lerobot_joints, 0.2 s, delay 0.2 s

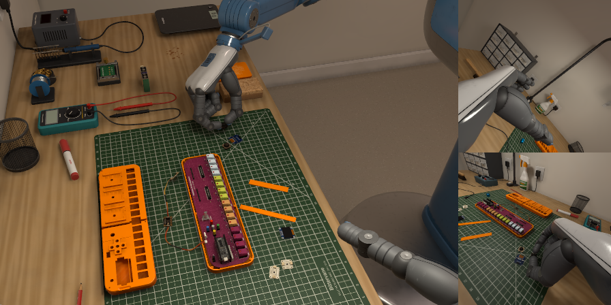R joints 23 47 -36 118 54 -59 35, 629 -144 25, -13 39 -91, 95 32 1, 1, tips 24 49 155, 26 81 157, 9 62 92, -14 59 82, -31 58 74. L joints -3 23 35 128 56 -56 67, 656 471 297, 70 -70 -16, -70 -71 3, 136, tips 21 15 175, 30 -148 177, 6 -149 178, -18 -150 173, -40 -147 146. Torso joints 363. Camera 831 714 764, -18 -71 -68, -97 25 0
{"right_j1.pos": 23.3, "right_j2.pos": 47.4, "right_j3.pos": -36.3, "right_j4.pos": 118.0, "right_j5.pos": 54.0, "right_j6.pos": -58.9, "right_j7.pos": 35.2, "right_grip.pos": 1, "right_thumb_x.pos": 24.4, "right_thumb_y.pos": 48.6, "right_thumb_z.pos": 154.8, "right_index_x.pos": 26.3, "right_index_y.pos": 80.6, "right_index_z.pos": 156.7, "right_middle_x.pos": 9.2, "right_middle_y.pos": 62.1, "right_middle_z.pos": 92.0, "right_ring_x.pos": -14.2, "right_ring_y.pos": 58.7, "right_ring_z.pos": 82.4, "right_little_x.pos": -30.8, "right_little_y.pos": 58.3, "right_little_z.pos": 74.3, "left_j1.pos": -2.9, "left_j2.pos": 23.2, "left_j3.pos": 34.8, "left_j4.pos": 127.7, "left_j5.pos": 55.8, "left_j6.pos": -56.4, "left_j7.pos": 67.5, "left_grip.pos": 100, "left_thumb_x.pos": 21.3, "left_thumb_y.pos": 15.4, "left_thumb_z.pos": 175.3, "left_index_x.pos": 29.9, "left_index_y.pos": -148.4, "left_index_z.pos": 177.0, "left_middle_x.pos": 5.7, "left_middle_y.pos": -149.0, "left_middle_z.pos": 177.9, "left_ring_x.pos": -17.8, "left_ring_y.pos": -149.9, "left_ring_z.pos": 172.6, "left_little_x.pos": -39.9, "left_little_y.pos": -147.0, "left_little_z.pos": 145.9, "t1.pos": 362.7}

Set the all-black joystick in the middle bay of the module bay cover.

{"right_j1.pos": 32.2, "right_j2.pos": 40.7, "right_j3.pos": -37.4, "right_j4.pos": 114.7, "right_j5.pos": 50.8, "right_j6.pos": -66.6, "right_j7.pos": 41.5, "right_grip.pos": 0, "right_thumb_x.pos": 24.9, "right_thumb_y.pos": 52.9, "right_thumb_z.pos": 153.0, "right_index_x.pos": 26.4, "right_index_y.pos": 77.4, "right_index_z.pos": 155.3, "right_middle_x.pos": 9.2, "right_middle_y.pos": 62.9, "right_middle_z.pos": 91.6, "right_ring_x.pos": -14.5, "right_ring_y.pos": 59.8, "right_ring_z.pos": 81.7, "right_little_x.pos": -30.3, "right_little_y.pos": 58.1, "right_little_z.pos": 74.3, "left_j1.pos": -2.8, "left_j2.pos": 23.3, "left_j3.pos": 34.7, "left_j4.pos": 127.6, "left_j5.pos": 55.8, "left_j6.pos": -56.5, "left_j7.pos": 67.6, "left_grip.pos": 100, "left_thumb_x.pos": 21.3, "left_thumb_y.pos": 15.4, "left_thumb_z.pos": 175.3, "left_index_x.pos": 29.9, "left_index_y.pos": -148.4, "left_index_z.pos": 177.0, "left_middle_x.pos": 5.7, "left_middle_y.pos": -149.0, "left_middle_z.pos": 177.9, "left_ring_x.pos": -17.8, "left_ring_y.pos": -149.9, "left_ring_z.pos": 172.6, "left_little_x.pos": -39.9, "left_little_y.pos": -147.0, "left_little_z.pos": 145.9, "t1.pos": 362.0}
